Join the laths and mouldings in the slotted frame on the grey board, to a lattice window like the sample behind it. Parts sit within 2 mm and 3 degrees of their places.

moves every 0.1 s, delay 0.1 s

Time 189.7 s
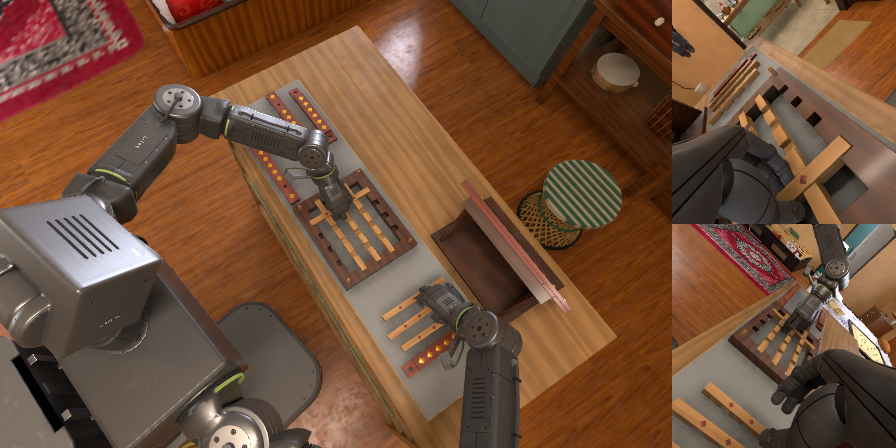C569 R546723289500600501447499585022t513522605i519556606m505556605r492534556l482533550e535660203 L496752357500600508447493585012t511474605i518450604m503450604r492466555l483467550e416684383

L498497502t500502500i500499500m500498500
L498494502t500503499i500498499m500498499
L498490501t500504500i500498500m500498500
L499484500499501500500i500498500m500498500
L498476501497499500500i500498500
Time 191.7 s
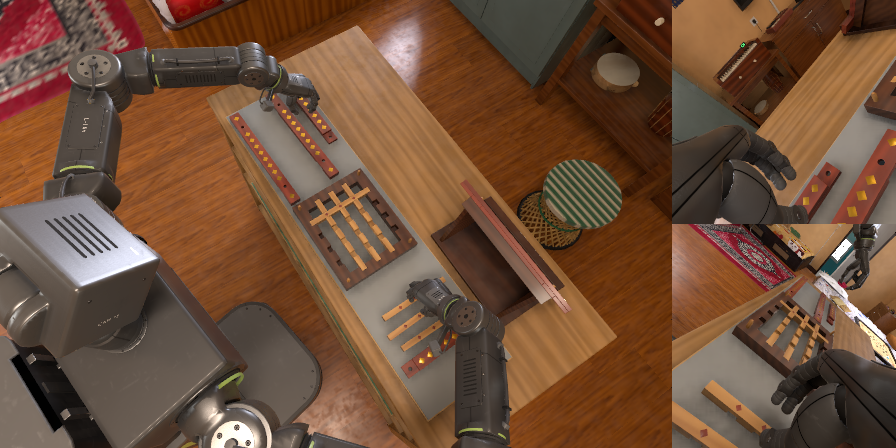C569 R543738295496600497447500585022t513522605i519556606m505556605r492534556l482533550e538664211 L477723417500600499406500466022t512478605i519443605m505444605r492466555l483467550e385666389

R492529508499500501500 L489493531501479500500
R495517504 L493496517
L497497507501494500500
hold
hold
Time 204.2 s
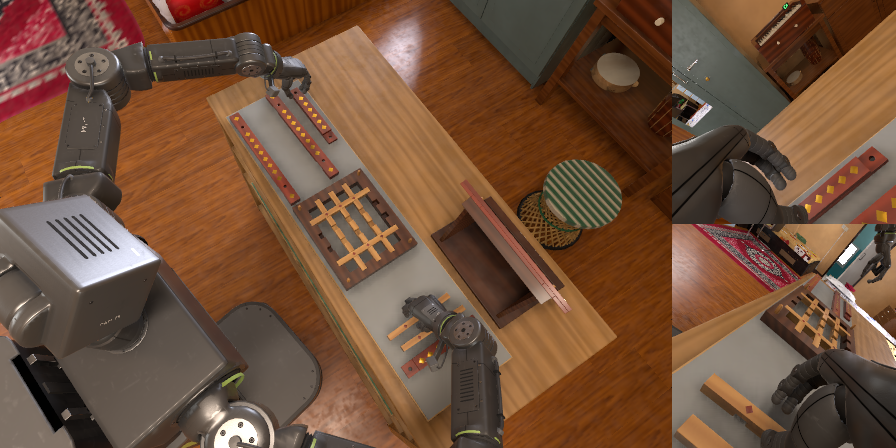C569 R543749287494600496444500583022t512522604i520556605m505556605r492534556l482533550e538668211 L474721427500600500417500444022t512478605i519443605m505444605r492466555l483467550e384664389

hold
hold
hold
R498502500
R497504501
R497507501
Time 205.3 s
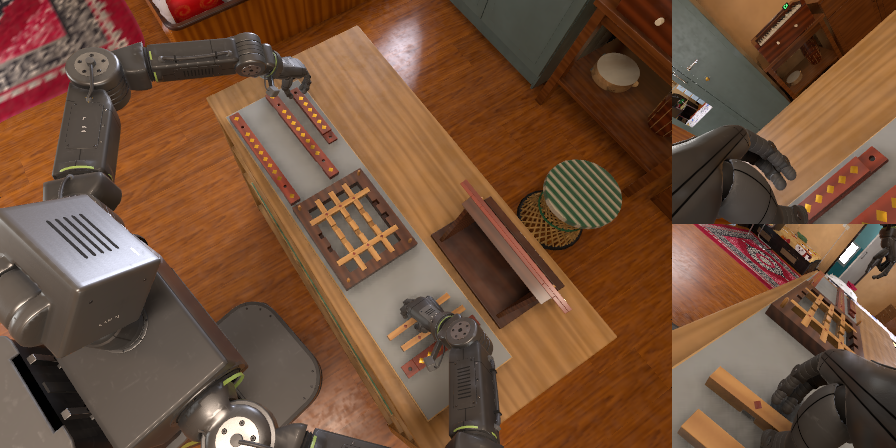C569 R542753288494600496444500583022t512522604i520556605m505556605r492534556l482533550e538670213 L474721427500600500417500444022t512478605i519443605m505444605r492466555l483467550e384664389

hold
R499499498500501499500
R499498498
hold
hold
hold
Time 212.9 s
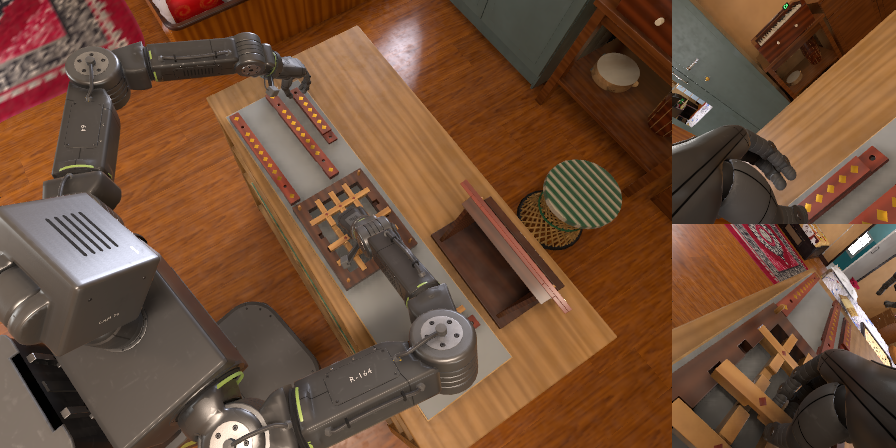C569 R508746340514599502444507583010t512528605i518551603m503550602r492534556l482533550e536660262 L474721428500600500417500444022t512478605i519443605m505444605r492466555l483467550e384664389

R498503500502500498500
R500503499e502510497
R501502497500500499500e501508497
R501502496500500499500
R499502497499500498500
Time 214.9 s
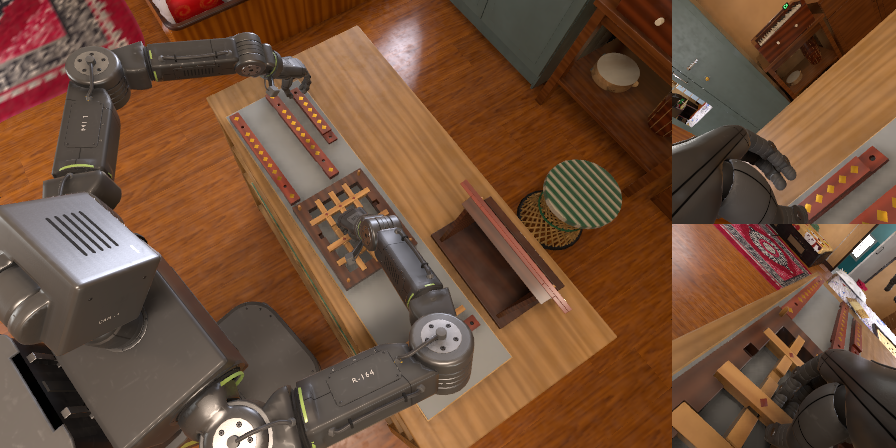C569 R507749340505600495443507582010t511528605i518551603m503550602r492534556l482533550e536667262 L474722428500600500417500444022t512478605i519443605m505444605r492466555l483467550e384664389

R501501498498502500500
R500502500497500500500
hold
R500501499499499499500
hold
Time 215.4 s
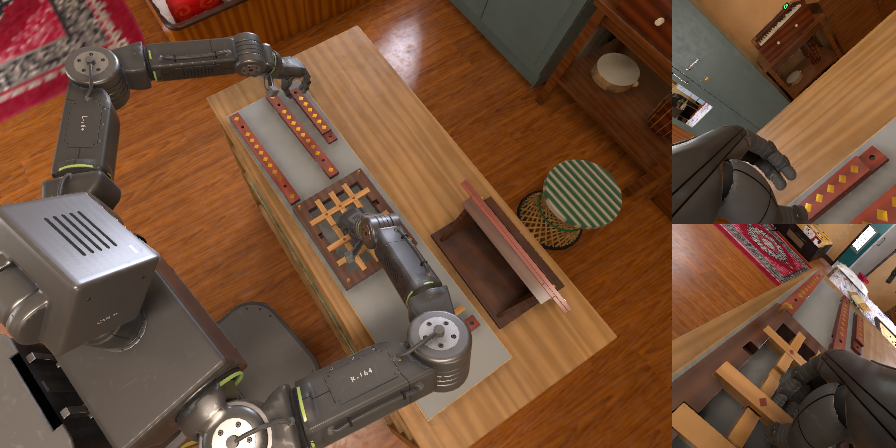C569 R507750340505600492444510582010t511528605i518551603m503550602r492534556l482533550e536667263 L474721428500600500417500444022t512478605i519443605m505444605r492466555l483467550e384664389

hold
hold
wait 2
R501500499
hold
hold
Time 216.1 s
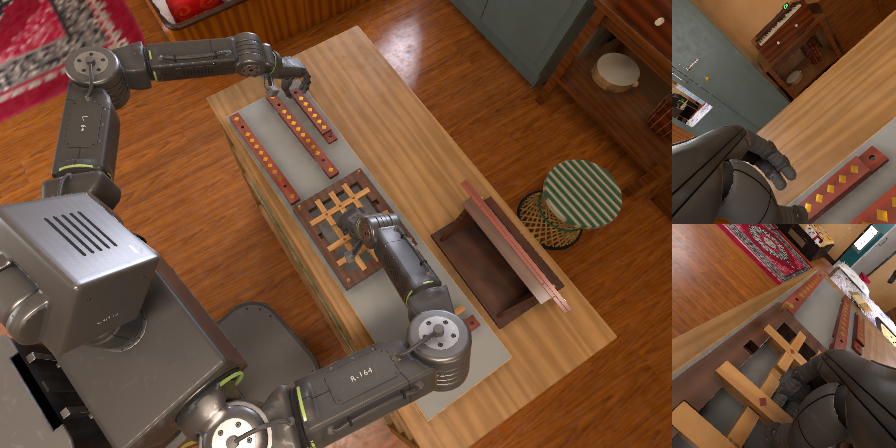C569 R507750340506599492444510582010t511528605i518551603m503550602r492534556l482533550e536667263 L474721428500600500417500444022t512478605i519443605m505444605r492466555l483467550e384664389

hold
R500497497503500500500
R500495497505499499500
R498496498505497500500
R497500499503495502500
R497503499501496504500
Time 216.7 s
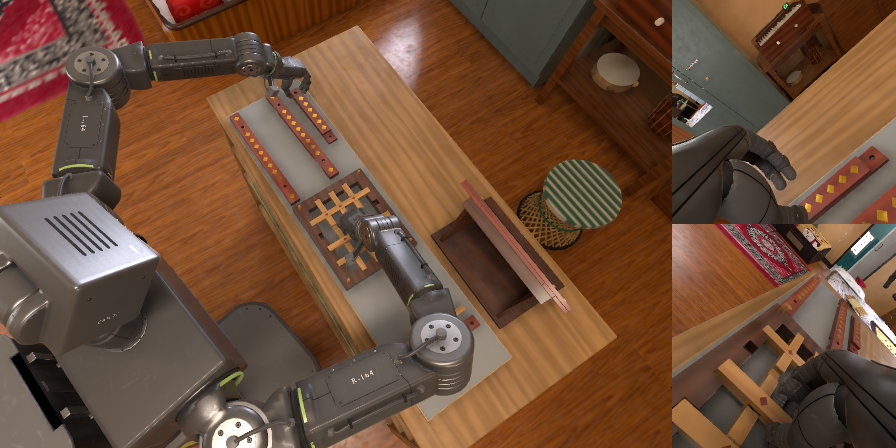C569 R508749340506600496443507582010t511528605i518551603m503550602r492534556l482533550e536666262 L474721428500600500417500444022t512478605i519443605m505444605r492466555l483467550e384664389

R499504499499498505500
R500503498498502504500
R500502497498504502500
R501500497499505501500
R501500497499505500500
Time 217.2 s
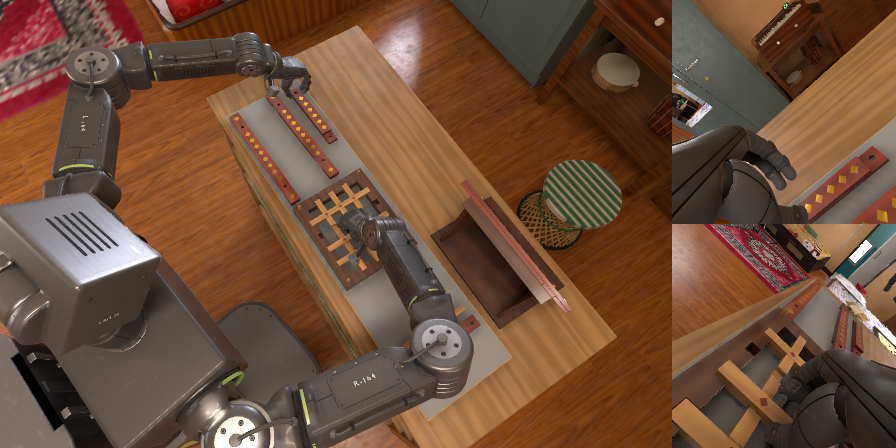C569 R507750340501600495442505581010t511528605i518551603m503550602r492534556l482533550e536670260 L474722428500600500417500444022t512478605i519443605m505444605r492466555l483467550e384664389

R501501498498503500500
R500502499496500499500
R500502500496498499500
hold
R500500499499499499500
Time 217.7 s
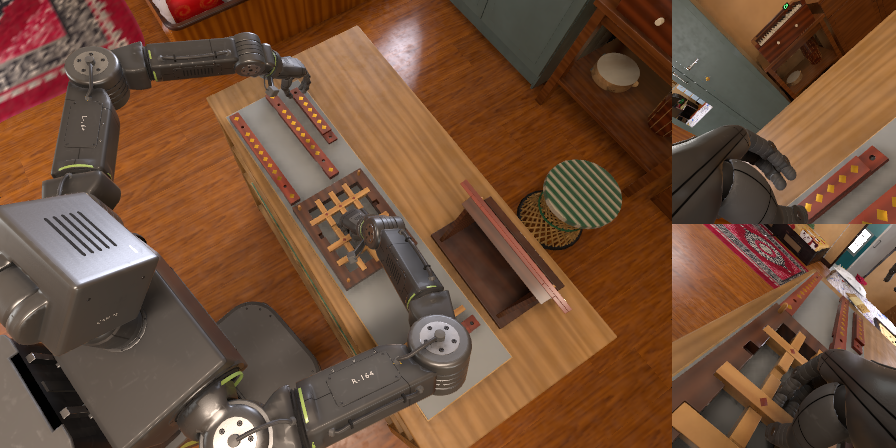C569 R507751340501600491444508582010t511528605i518551603m503551602r492534556l482533550e536670262 L474721428500600500417500444022t512478605i519443605m505444605r492466555l483467550e384664389

hold
hold
hold
R500500498
R499501498501500500500
R499503498
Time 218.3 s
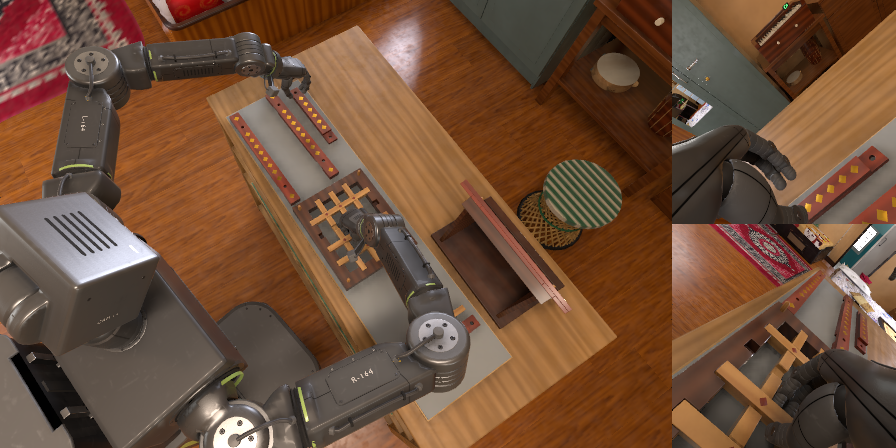C569 R507751340502599490443509582010t511528605i518551603m503551602r492534556l482533550e536670263 L474721428500600500417500444022t512478605i519443605m505444605r492466555l483467550e384664389

R500503498
R500502499
R500501499
hold
hold
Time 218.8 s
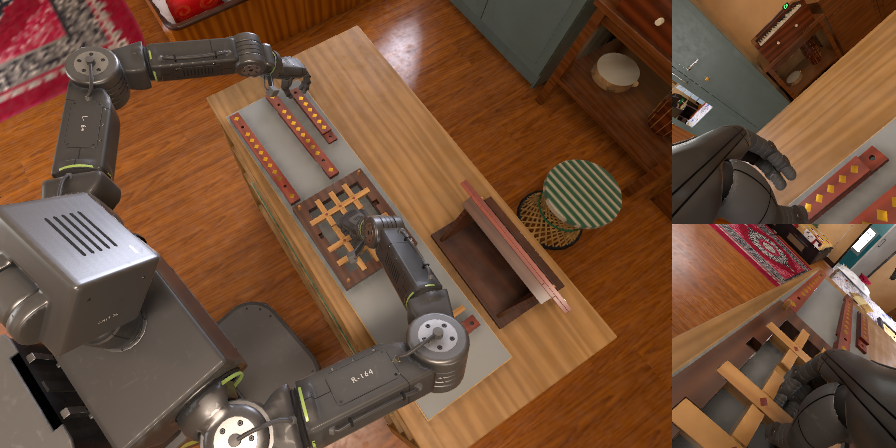C569 R507752340502600491443509582010t511528605i518551603m503551602r492534556l482533550e536671263 L474721428500600500417500444022t512478605i519443605m505444605r492466555l483467550e384664389

hold
Rt500504499i500498499m500498499
Rt499500500i500499500m500499500
R500499498t500499500i500501500m500501500
R500498498t500498500i500502500m500502500
R500496497t500498500i500503500m500503500
R500491497
R499482497503501501500e503489496
R500474496505501501500t501496500i500502501m501501501
R509468485507501502500i501502502m501501502
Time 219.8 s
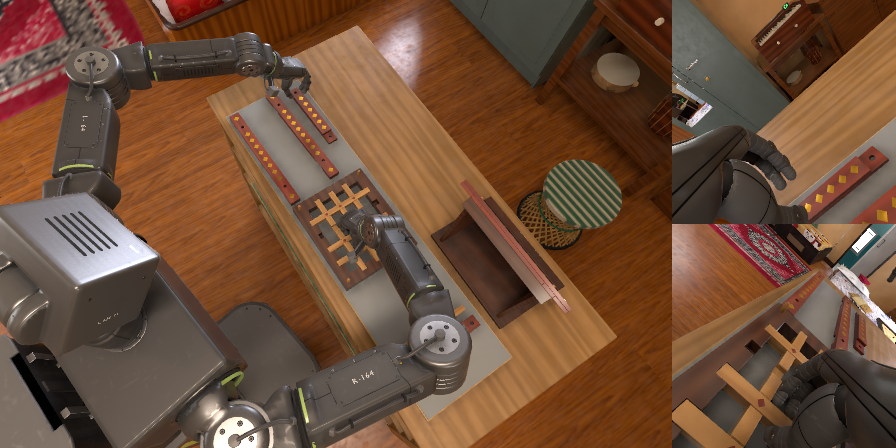C569 R507750340502600491443508582017t511525605i519555603m503554603r492534556l482533550e536669262 L474721428500600500417500444022t512478605i519443605m505444605r492466555l483467550e384664389

R519468471507501502500t502497500m502501502
R531477455506501501500i501500501m501501502
R538489443m501501501e510499433
R543497436501501500500e505502431
R545500432e499506430
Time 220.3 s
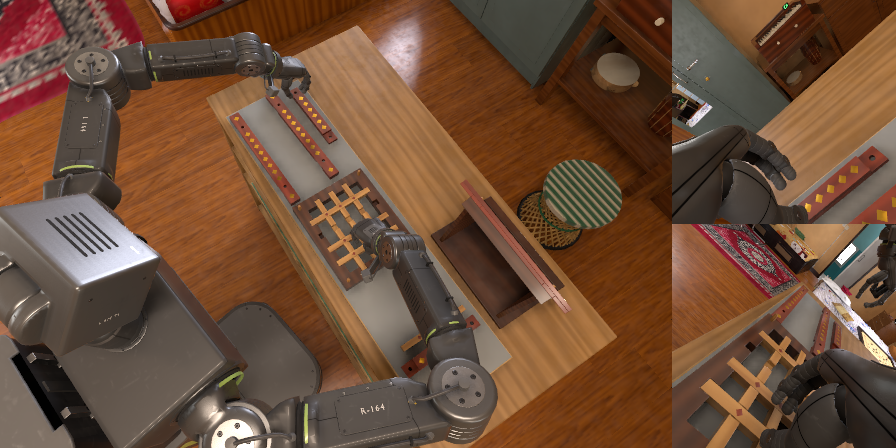C569 R516739328501600501445500583022t513522605i520556605m505556605r492534556l482533550e541664243 L474721427500600500417500444022t512478605i519443605m505444605r492466555l483467550e384664389

R547500433499501501500m500501500e495505435
R548500434499501501500
R548501435
R547503435499501500500
R543510439498501502500
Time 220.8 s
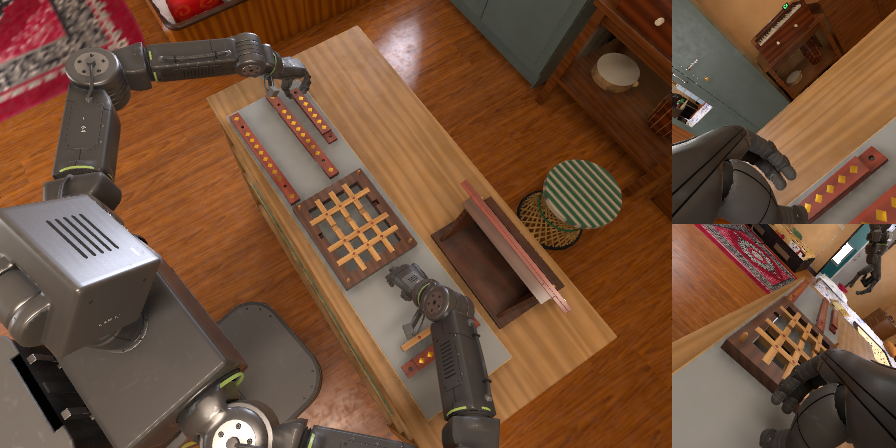C569 R536739301500600501446499584022t513522605i520556605m505557605r492534556l482533550e539666215 L474721427500600500417500444022t512478605i519443605m505444605r492466555l483467550e384665389

R538517446497501503500e491506477
R527523463497501504500e497507494
R515524479496501504500
R506517491497501503500
hold
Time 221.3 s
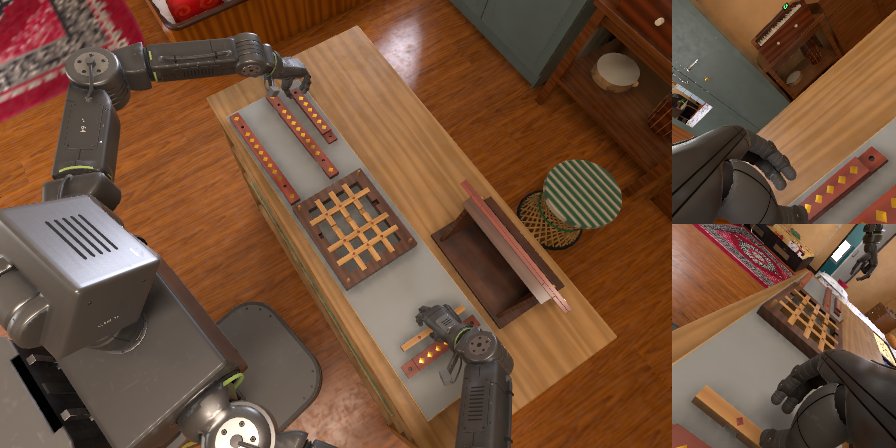C569 R550746281496600498447499585022t513522605i520556605m505557605r492534556l482533550e536669205 L474721427500600500417500444022t512478605i519443605m505444605r492466555l483467550e385664389

hold
R499500499500500500500
hold
hold
hold
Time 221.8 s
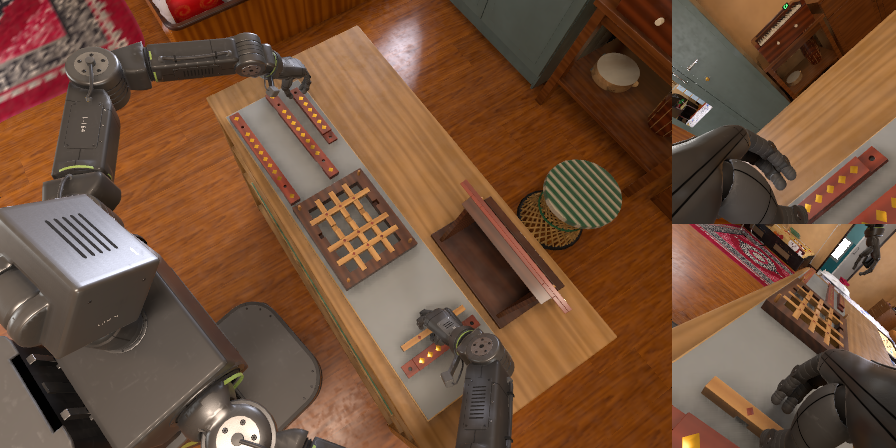C569 R550748280494600497448500585022t513522605i520556605m505557605r492534556l482533550e536670206 L474721427500600500417500444022t512478605i519443605m505444605r492466555l483467550e385664389

hold
hold
R499499500
hold
R498499501
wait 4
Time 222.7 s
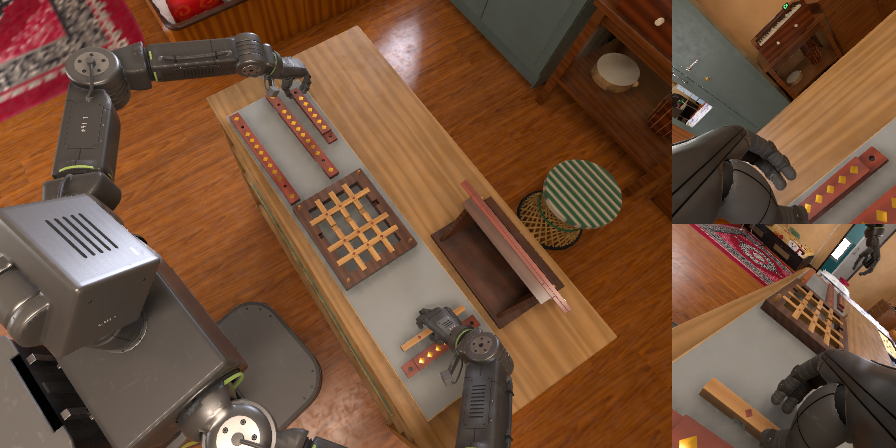C569 R550748281494600497448500585022t513522605i520556605m505557605r492534556l482533550e536670206 L474721427500600500417500444022t512478605i519443605m505444605r492466555l483467550e385664389

R500504499500499500500t500504499i500499499m500498499
R501509498t500508498i500497499m500496499r500500498l501500499
R501512499t500503500i500499500m500499500r500500499l501500500
R500511499t500504499i500498500m500498500l500500499
R500509500t501506499i500497500m500497499r500500497l500500498
R500507499t500498500i500500501m500499500r500500501l500500501
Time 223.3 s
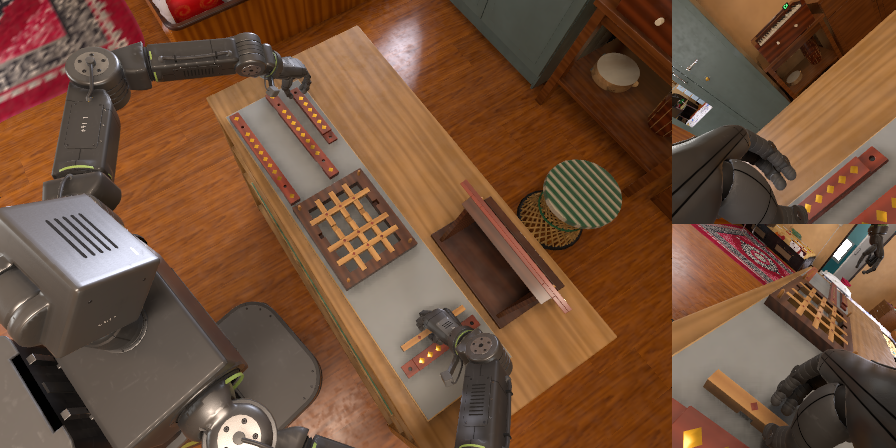C569 R550751281494600497447500585015t513527604i520554605m505554605r492534555l482533550e536671208 L474721427500600500417500444022t512478605i519443605m505444605r492466555l483467550e385664389

R500506499t500496501l500500501
R500506499t499495501i500501500m500501501r500500502
R500504500
Rt500499500
hold
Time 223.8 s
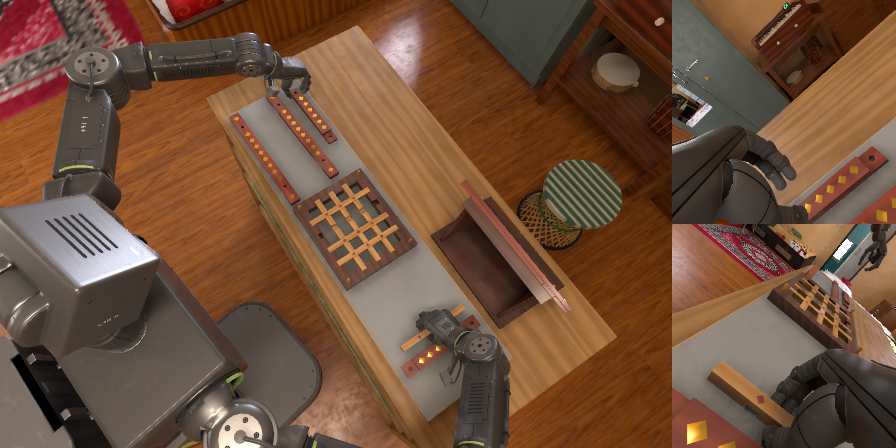C569 R551754281494600497447500585017t513524604i520554605m505554605r492534555l482533550e536673209 L474721427500600500417500444022t512478605i519443605m505444605r492466555l483467550e385664389

hold
Rt500503500i499498500m499498500
Rt500505500i499496499m499496498
Ri499496499
Rt500506499i499496498m499496498
Rt500507498i499496498m499496498
Rt500508498
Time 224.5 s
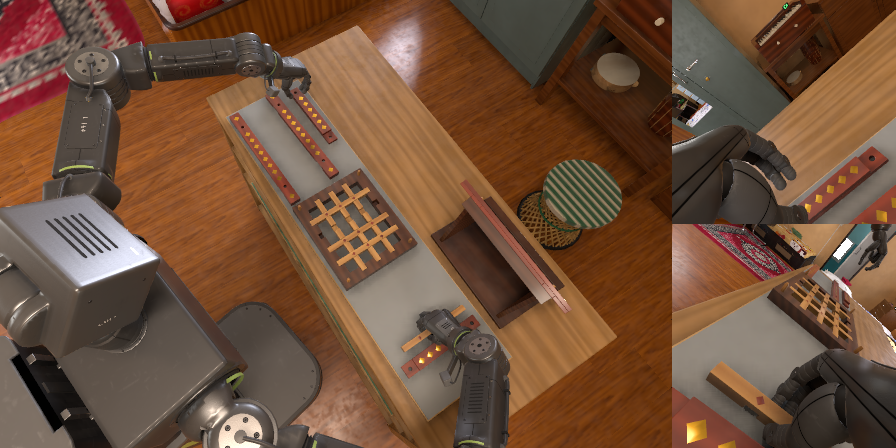C569 R551754281494600497447500585012t512527605i519551604m504551604r492534555l482533550e536673209 L474721427500600500417500444022t512478605i519443605m505444605r492466555l483467550e385664389

Ri499496498m500496498
hold
hold
R499488498500500499500
R499476499501500497500
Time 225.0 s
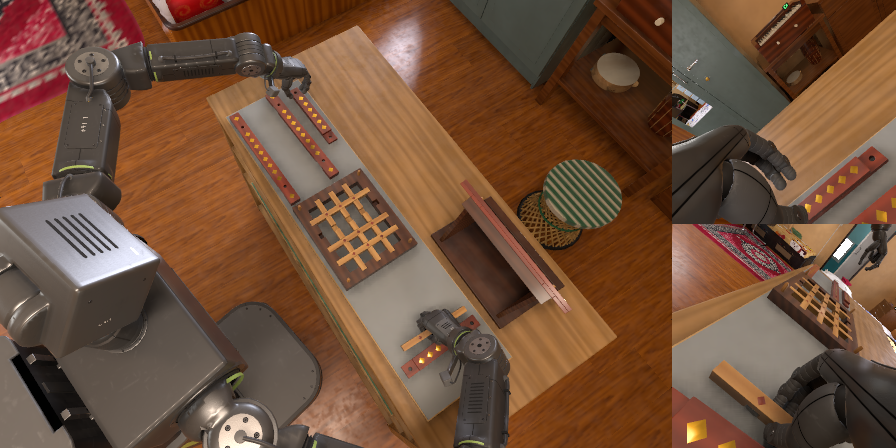C569 R551755281494600497447500585010t512527605i518550603m503550603r492534555l482533550e536673209 L474721427500600500417500444022t512478605i519443605m505444605r492466555l483467550e385664389

R495460506502500496500
R487452516503500495500e498480490
R475458535e504483507
R464473552502500497500e510488525
R457488562e514495542
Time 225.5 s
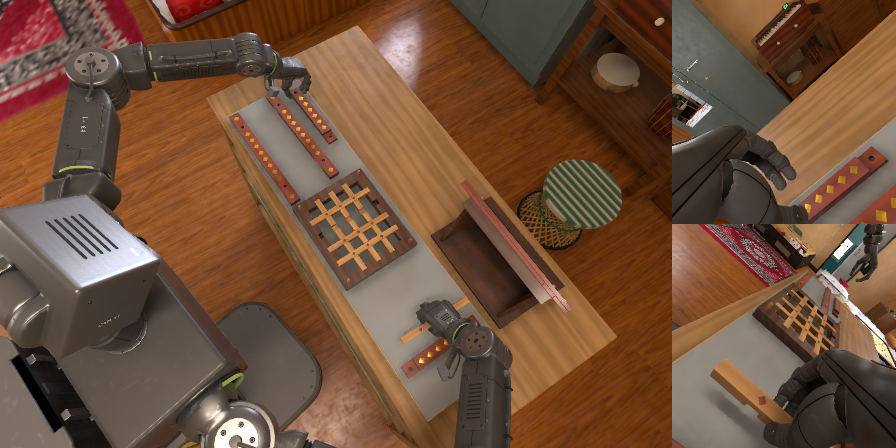C569 R548740285500600499447500585010t512527605i518550603m503550603r492534555l482533550e536667205 L474721427500600500417500444022t512478605i519443605m505444605r492466555l483467550e385664389

R454496564e514497550
R452499564e513495558
R450501563
R450499564501499500500
R450497565
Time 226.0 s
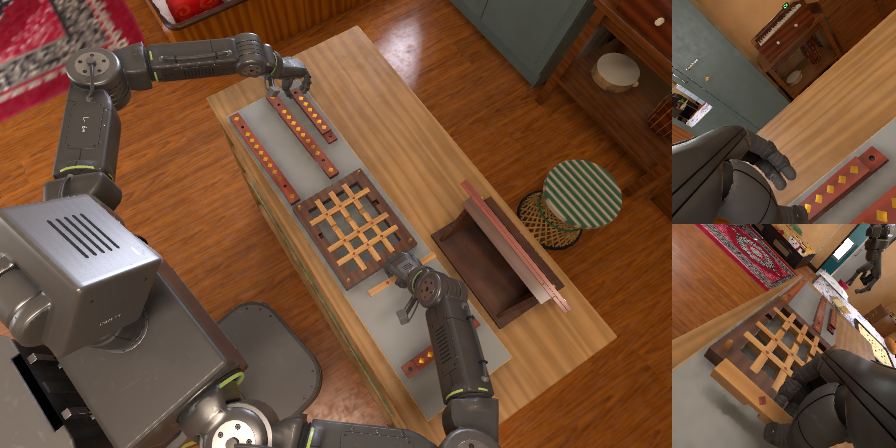C569 R529738312501600499447501585010t512527605i518550603m503550603r492534555l482533550e541664226 L474722427500600500417500444022t512478605i519443605m505444605r492466555l483467550e384665389

R451497565e495495573
R453499565e489496574
R456503561e484498570
R460508554
R471514539502500499500
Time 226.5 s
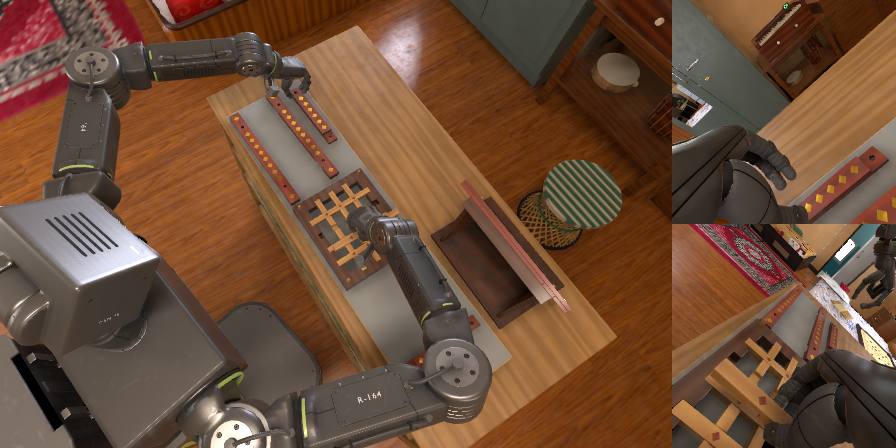C569 R510737339501600499446501584010t512527605i518550603m503550603r492534555l482533550e539662255 L474721428500600500417500444022t512478605i519443605m505444605r492466555l483467550e384664389

R482519522502500498500
R491516509
hold
hold
hold
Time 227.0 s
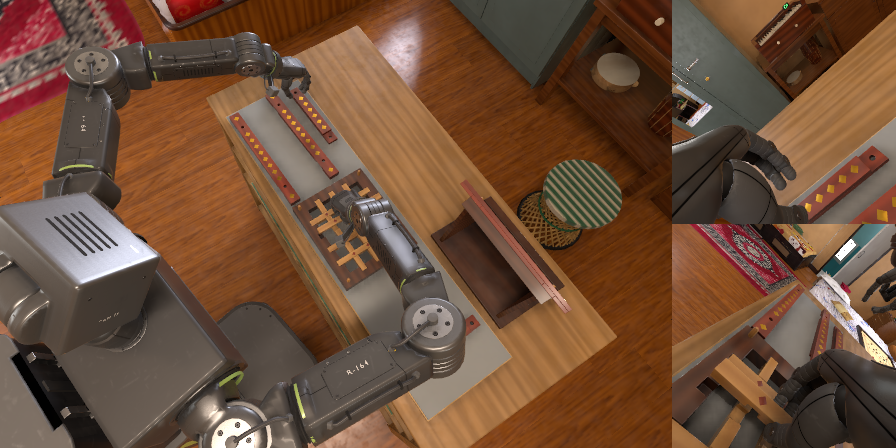C569 R502743350502600500446501584010t512527605i518550603m503550603r492534555l482533550e534665268 L474721428500600500417500444022t512478605i519443605m505444605r492466555l483467550e384664389

hold
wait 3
R501500497
hold
hold
hold
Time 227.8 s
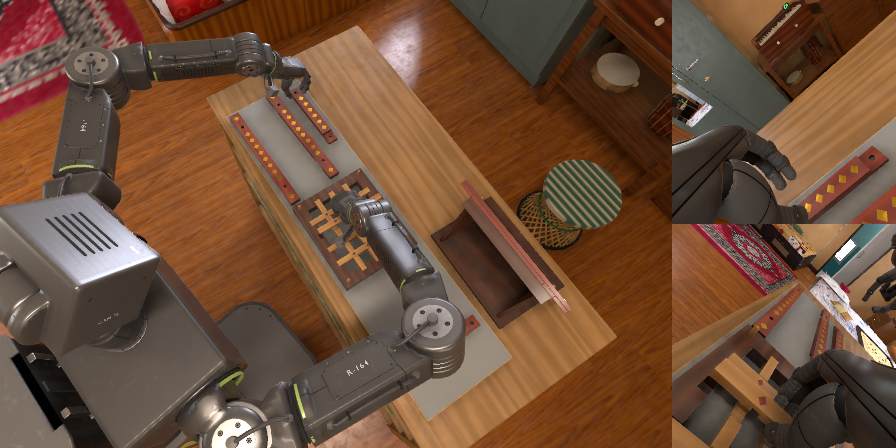C569 R502744350502600501446501584010t512527605i518550603m503550603r492534555l482533550e534665267 L474721428500600500417500444022t512478605i519443605m505444605r492466555l483467550e384664389

R499499499
hold
R499500499500500499500
R499504499500499494500
R498508499500498489500
R498508498501498490500
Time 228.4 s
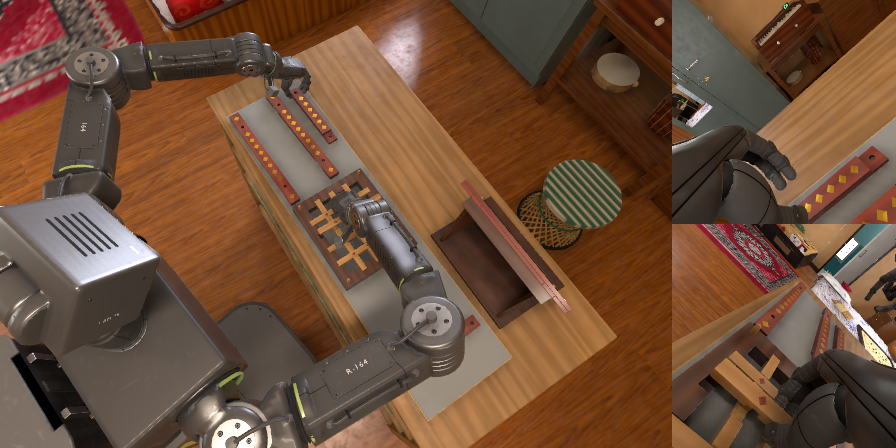C569 R502744350506600501446503584010t512527605i518550603m503550603r492534555l482533550e534665268 L474721428500600500417500444022t512478605i519443605m505444605r492466555l483467550e384664389

R499507498501498493500e495492509
R501505497e498496503
R502504496
R501502495500500499500
R500501496
